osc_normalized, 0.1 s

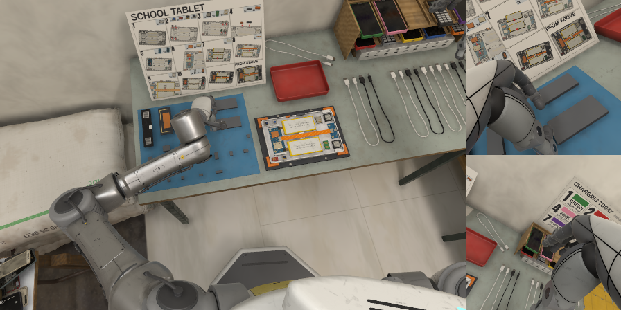R 592 -324 466, 0 0 -100, 100 0 0, 104, tips 9 -10 133, 25 112 135, 7 113 135, -11 113 131. L 646 175 41, 4 -22 -97, -100 2 -5, 14, tips 16 -29 122, 18 -72 124, 7 -47 81, -11 -43 71. Base. Camera 159 132 956, 36 -1 -93, -6 -100 -1

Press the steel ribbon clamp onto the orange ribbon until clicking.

[0.000, 0.003, 0.001, 0.000, 0.000, 0.000, -1.00, 0.000, 0.000, 0.000, 0.000, 0.000, 0.000, 0.000, 0.000, 0.000, 0.000, 0.000, 0.000, 0.020, 0.095, -0.015, -0.002, 0.002, -0.011, 0.73, 0.000, 0.000, 0.000, 0.000, 0.000, 0.000, 0.000, 0.000, 0.000, 0.000, 0.000, 0.000, 0.000, 0.000, 0.000]
